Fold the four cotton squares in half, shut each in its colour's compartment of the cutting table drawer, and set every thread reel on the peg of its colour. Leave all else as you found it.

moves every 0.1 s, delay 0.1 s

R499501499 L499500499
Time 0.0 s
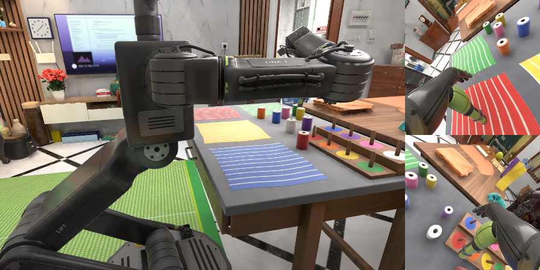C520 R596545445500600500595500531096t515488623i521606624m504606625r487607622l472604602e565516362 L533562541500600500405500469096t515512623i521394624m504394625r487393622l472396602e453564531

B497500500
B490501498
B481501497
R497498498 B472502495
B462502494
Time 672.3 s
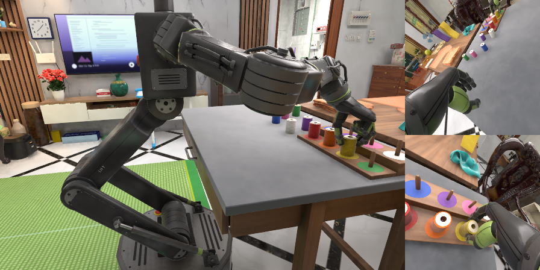C520 R602565400502600503599498487027t514525624i523568626m506567625r490543556l478542551e527517343 L525541560508600496415509551030t515475624i521431626m504431625r488431622l472428609e428496585

hold
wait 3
Ri499490497
R500503501t501507499i499495499m500497499
Rt500499500i500501500m500501500
Rt500498500i500503500m500503500
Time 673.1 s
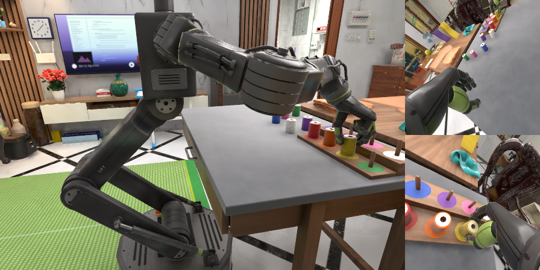C520 R603564400502600503599498487029t514524624i523568626m506567625r490543556l478542551e527517343 L525541560508600496415509551030t515475624i521431626m504431625r488431622l472428609e428496585

Rt500498500
hold
hold
Rt501496500i500504500m500505500r500499502l500499503
Rr500498506
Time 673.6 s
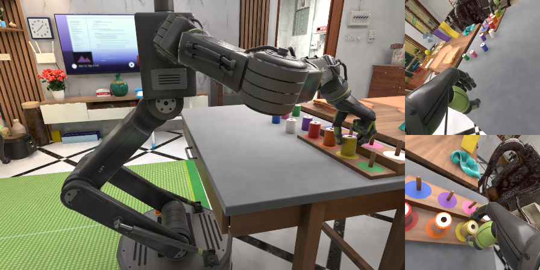C520 R603564400502600503599498487035t514522624i523572626m506570625r490543557l478542551e527517343 L525541560508600496415509551030t515475624i521431626m504431625r488431622l472428609e428496585

Rt501497500r500499505l501498506
Ri500501500r500499503l500499504
Rt500497500i500503500m500503500r500500502l500500503
Rr500500502l500500502
Rr500500502
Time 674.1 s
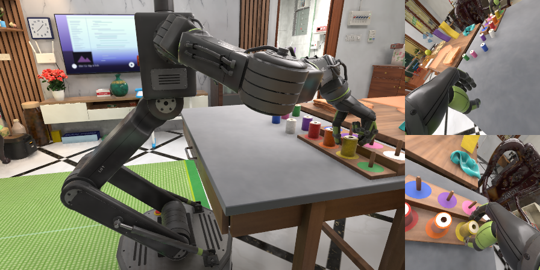C520 R603564400502600503599498487045t515517624i524577626m506576625r490541563l478540557e527517343 L525541560508600496415509551030t515475624i521431626m504431625r488431622l472428609e428496585

Rr500500502
Rr500500502l500500501
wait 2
R500498499r500499501l501499501
R500491499
R500485500
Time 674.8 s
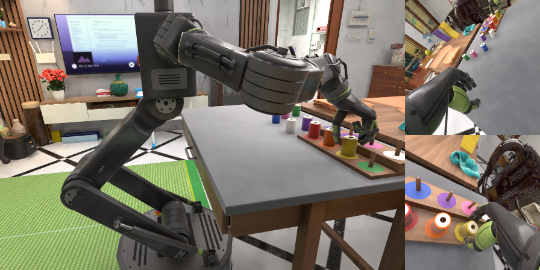C520 R602562400502600503599498487046t515516624i524577626m506577625r490540566l479539559e527516343 L525541560508600496415509551030t515475624i521431626m504431625r488431622l472428609e428496585

R500481502
R501479510500499500500
R502480521500498500500
R503485534500496500500
R504493544499493500500m500501500
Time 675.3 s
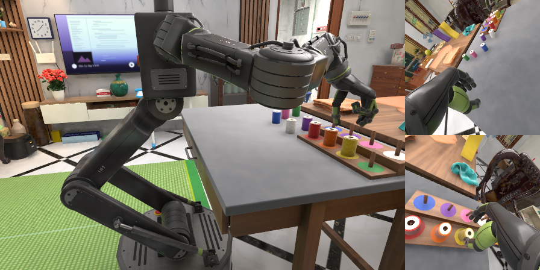C520 R603549409502600503599498490046t515516624i524577626m506577625r490540566l479539560e533515348 L525541560508600496415509551030t515475624i521431626m504431625r488431622l472428609e428496585

R505499549499491500500
R504501550500490500500t500499500i500501500e527505531
R504504549500489500500e524503530
R504506549500487500500m500501500
R504505550500485500500i500501500
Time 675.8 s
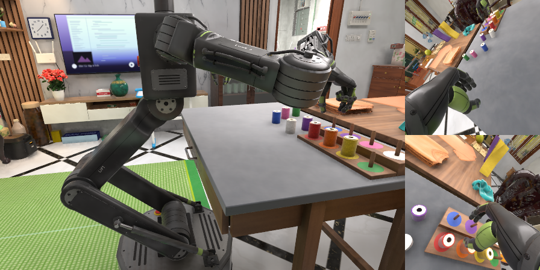C520 R606549437501600502599498511048t514515624i524578626m506578625r490540566l479539560e548519365 L525541560508600496415509551030t515475624i521431626m504431625r488431622l472428609e428496585

R504503548499485500500t501499500i500501500m500501500
R504505548499485500500
R504506547500485499500t500498500i500501500m500501500
R505505547501484499500t500499500
R505502546500484500500t500499500i500501500m500501500e512494534
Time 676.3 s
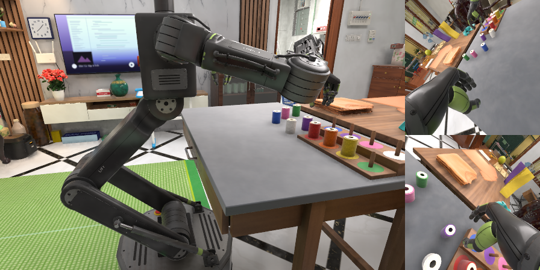C520 R608550464501600501592499540051t515514624i524579626m506579625r490540566l479539560e556520384 L525542560508600496415509551030t515475624i521431626m504431625r488431622l472428609e428496585

R505499547500485500500t500499500
R503499548500485500500i500501500m500501500
R503501548500486500500
R504500548500487499500t500499500i500501500m500501500
R504500547500489499500
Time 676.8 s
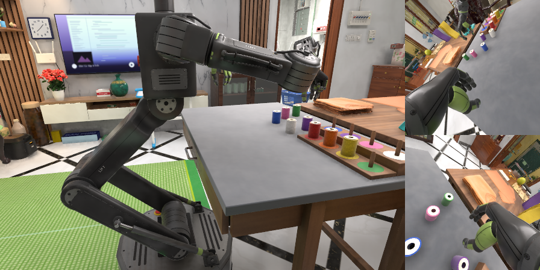C520 R611550491500600500577500564052t515513624i524580626m506581625r490540566l479539560e561517407 L525542560508600496415509551030t515475624i521431626m504431625r488431622l472428609e428496585

R505501547501490499500
R504504548501492500500e495487550
R503509547500494500500e493481551
R502520536500496499500e491486540
R501529522501498499500e491496528
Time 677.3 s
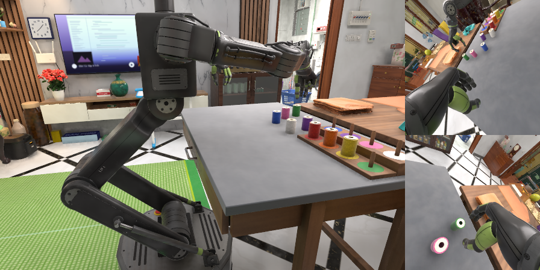C520 R613555516500600499567501574053t515513624i524581626m506581625r490540566l479539560e558510433 L525542560508600496415509551030t515475624i521431626m504431625r488431622l472428609e428496585

R502529509e493501516
R503527501e496506508
R502521498e497507504
R500516498
R500509499
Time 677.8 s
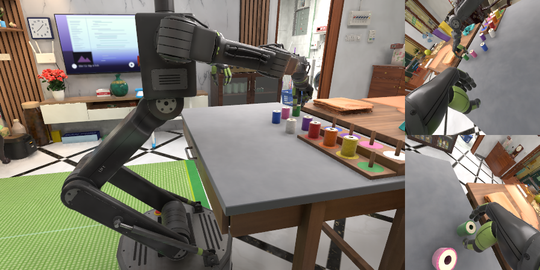C520 R614567519500600500567500575053t515513624i524581626m506581625r490540566l479539560e555513438 L526542560508600496415509551030t515475624i521431626m504431625r488431622l472428609e428496585

R500507499
hold
hold
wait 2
R499500499
R499498498
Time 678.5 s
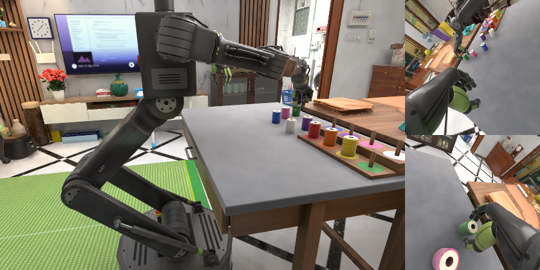C520 R614569519500600500567500574053t515513624i524581626m506581625r490540566l479539560e555514439 L525542560508600496415509551030t515475624i521431626m504431625r488431622l472428609e428496585

R499497498
hold
R499500499
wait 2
R498500498t500502500i500499500m500499500
R496500498500499500500t500507500i500497500m500497500r500500499l500500499
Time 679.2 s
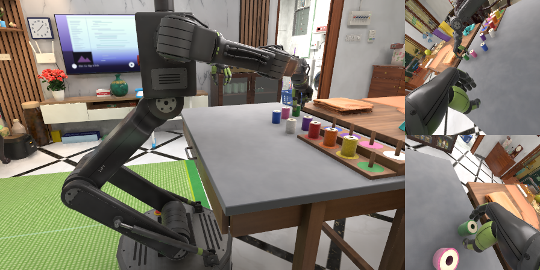C520 R614568519500600500567500574053t515513624i524581626m506581625r490540566l479539560e555513437 L525542560508600496415509551030t515475624i521431626m504431625r488431622l472428609e428496585

Rt500505500i500495500m500495500r500500501l500501500
Rt500504500i500495500m500495500l500501500
R499500499t500503500i500497500m500498500r499500500
Rt501510499i500495499m500496499r500500497l500500498
Rt500503500i500497500m500498500r500500499l500499500
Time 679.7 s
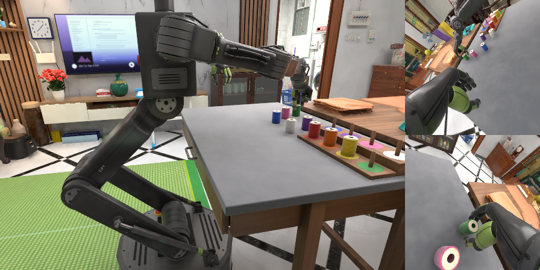C520 R613568519500600500566500575042t515519624i524575626m506576625r490540566l479540559e556514437 L525542560508600496415509551030t515475624i521431626m504431625r488431622l472428609e428496585

Rt500507499i500495499m500495499r500501498l500500498
Rt499499500i500499500m500500501r500500501l500500501
Rt500506499i500497499m500497499r500500499l500500499
Rt501510498i499495499m500496499r500500497l500500498
Rt501515497i499493499m500493498r500500497l501500497
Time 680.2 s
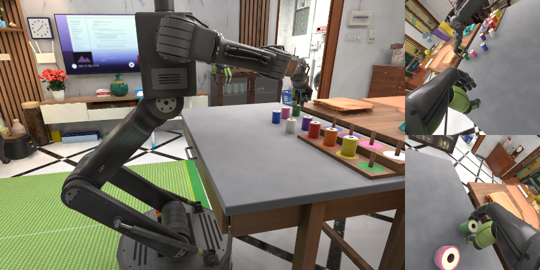C520 R613568519500600500566500575032t515525624i524571625m506572625r490540564l479539558e556514437 L525542560508600496415509551030t515475624i521431626m504431625r488431622l472428609e428496585

Ri499492499m500495499r500500497
Rt501513497i499490498m500494499r500500497l501501498
Rt501513497i499489498l500501498
Rt501508498i499492498m500496499r500500497l500500498
R499499499i499493499m500497499r500501497l500500498
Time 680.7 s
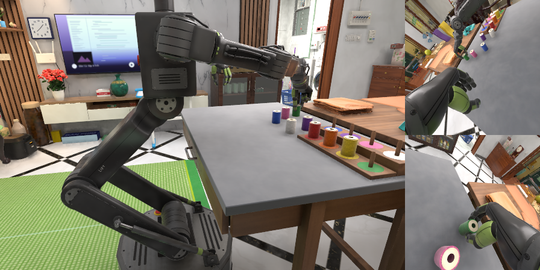C520 R613568519500600500566500575028t515527624i524571625m506569624r490540560l479540554e556514437 L525542560508600496415509551030t515475624i521431626m504431625r488431622l472428609e428496585

R500494499t501509498l500501498
R500488499l500501498
R499483499
R499479499r500501499l500501499e505482497
R499471497500501500500e506477496
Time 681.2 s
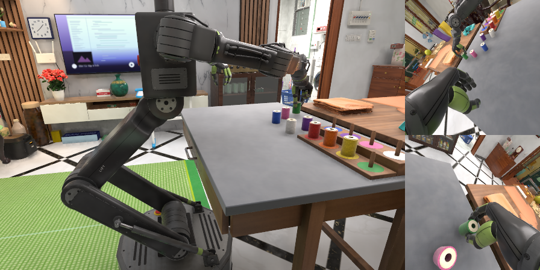C520 R613562519500600500566500575028t515527624i523571625m506569624r490541557l478541552e557509435 L526542560508600496415509551030t515475624i521431626m504431625r488431622l472428609e428496585

R500464493e506477493
R499463483500503500500r499501499
R498468469500505500500
R498478458500506500500t502511497
R498490452500507500500t502513497i499492498m500496499
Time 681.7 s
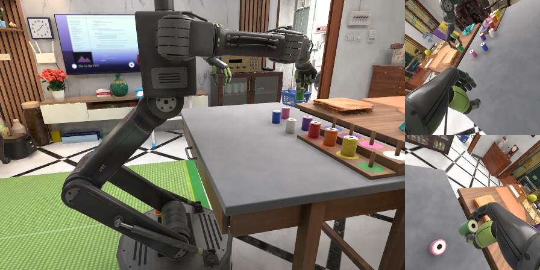C520 R613544509501600500570499571028t515527624i523570625m506569624r490542556l478542551e562500420 L525542560508600496415509551030t515475624i521431626m504431625r488431622l472428609e428495585

R498497451500509501500t502514497i499491498m500495499r500501500
R497501451500510501500t502515497
R496503450500511500500t502515496i499489498m500495499
R495503449500512500500
R495502448500513501500
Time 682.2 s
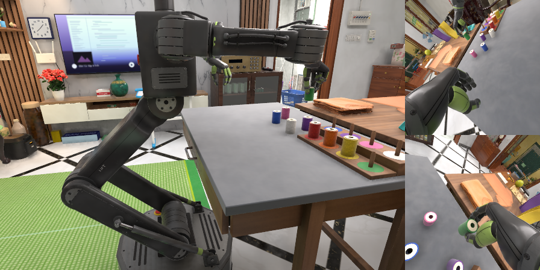C520 R611543482501600500583499556027t515528624i524571626m506568625r490543556l478542551e562501394 L526542560508600496415509551030t515475624i521431626m504431625r488431622l472428609e428495585

R496502448499513501500e491497460
R498502448499514500500e489496461
R499500448500514500500e487497463
R496498450500514500500e486497466
R494497452500515500500e485496469
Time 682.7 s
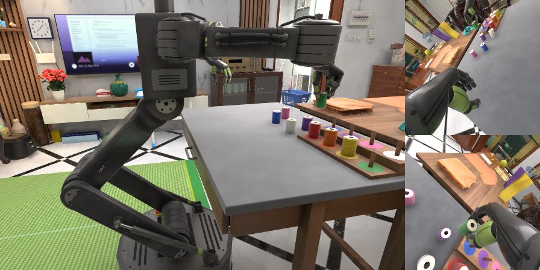C520 R610542454501600500594499533027t515528624i524570626m506568625r490543556l478542551e555500372 L525542560508600496415509551030t515475624i521431626m504431625r488431622l472428609e428496585

R493500451499514501500e483497469
R494500450499514500500e481497469
R495503450500514500500e479499470
R496503451500513500500e478499471
R497504451500512500500e478498475
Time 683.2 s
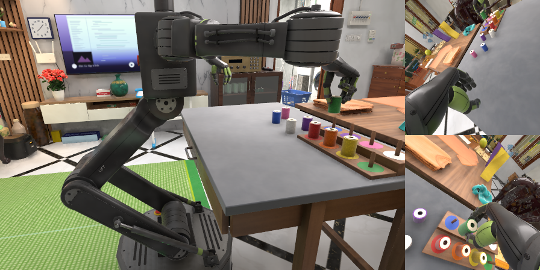C520 R606541427502600500600498506027t515528624i524570626m506568625r490543556l478542551e544500355 L525541560508600496415509551030t515475624i521431626m504431625r488431622l472428609e428496585

R498504451500511500500
R499503451500510500500
R499506450499509501500
R499506450499508500500
R499508451500507500500
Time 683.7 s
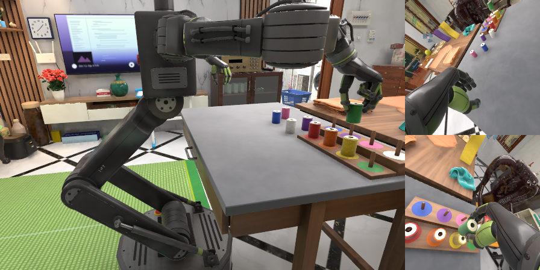C520 R605542399501600499599498487027t515528624i524570626m506568625r490543556l478542551e530499342 L525541560508600496415509551030t515475624i521431626m504431625r488431622l472428609e428495585

R499512458500505500500
R498515467500503500500
R498518478
R499518487499501500500
R500516494
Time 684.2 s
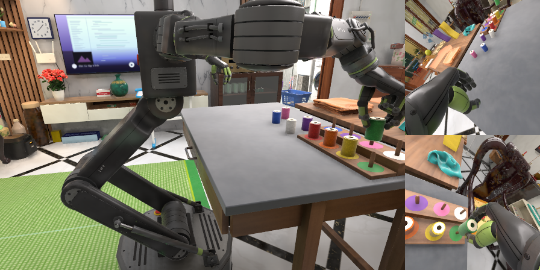C520 R604548381501600499598498480027t515528624i524570626m506568625r490543556l478542551e521500337 L525541560508600496415509551030t515475624i521431626m504431625r488431622l472428609e428495585

R501513499500500500500
hold
R500505500
hold
hold
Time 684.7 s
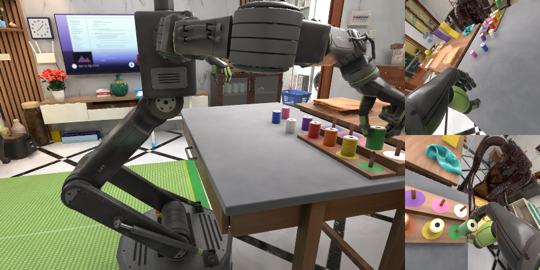C520 R604551380501600499598498480027t515528624i524570626m506568625r490543556l478542551e520500336 L525541560508600496415509551030t515475624i521431626m504431625r488431622l472428609e428495585

hold
hold
R500504501
R501506502
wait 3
R500504499501500499500
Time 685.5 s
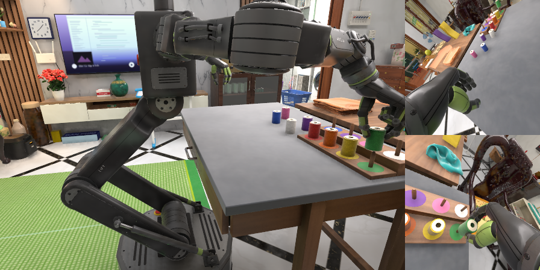C520 R605552381501600499598498480027t515528624i524570626m506568625r490543556l478542551e521501337 L525541560508600496415509551030t515475624i521431626m504431625r488431622l472428609e428495585

R501504497503500498500
R502504497504500498500
R501506498503500499500
R500508499
R500508500
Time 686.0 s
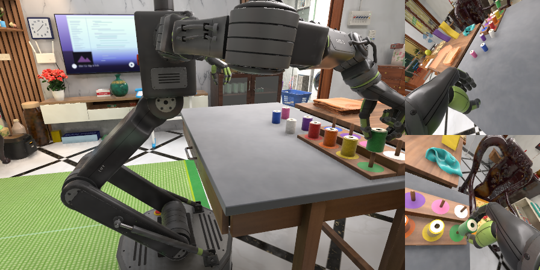C520 R605553380504600503598497480027t515528624i524570626m506568625r490543556l478542551e519501336 L525541560508600496415509551030t515475624i521431626m504431625r488431622l472428609e428495585

R501508500
R501509500
R500509500
R500509500
R500509500
